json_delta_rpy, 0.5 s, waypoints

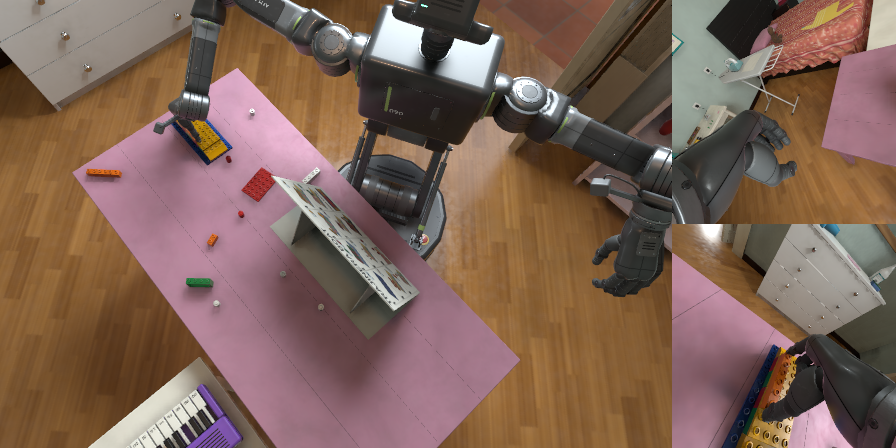R 186 -626 54, 2 2 -100, -50 -86 -2, 63, tips 15 -6 124, 15 99 126, 6 45 63, -10 43 56, -22 42 51. L 388 431 408, 0 -1 -100, -97 -25 0, 26, tips 15 -26 124, 21 -67 126, 4 -67 125, -12 -68 122, -28 -70 109. Base. Camera 776 15 1223, -35 -10 -93, -33 94 3

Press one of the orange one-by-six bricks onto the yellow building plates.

{"right": {"position": {"x": 0.3, "y": 0.5, "z": -0.9}, "rotation": {"roll": -0.5, "pitch": 0.7, "yaw": 0.0}, "grip": 0.50, "thumb": {"thumb_x": 2.7, "thumb_y": 38.8, "thumb_z": 0.9}, "index": {"index_x": 1.1, "index_y": -33.9, "index_z": 1.9}, "middle": {"middle_x": 0.0, "middle_y": -0.8, "middle_z": 0.8}, "ring": {"ring_x": -0.1, "ring_y": 0.2, "ring_z": 0.0}, "little": {"little_x": 0.7, "little_y": -1.0, "little_z": 0.7}}, "left": {"position": {"x": 0.4, "y": -2.6, "z": 1.3}, "rotation": {"roll": 0.0, "pitch": -0.1, "yaw": 0.0}, "thumb": {"thumb_x": 0.1, "thumb_y": -0.1, "thumb_z": 0.0}, "index": {"index_x": 0.0, "index_y": -0.9, "index_z": 0.0}, "middle": {"middle_x": 0.0, "middle_y": -0.2, "middle_z": 0.5}, "ring": {"ring_x": 0.0, "ring_y": -0.7, "ring_z": 0.1}, "little": {"little_x": 0.1, "little_y": 0.1, "little_z": 0.0}}, "base": {"forward": -0.1, "left": -0.1, "turn_left": 0.0}}
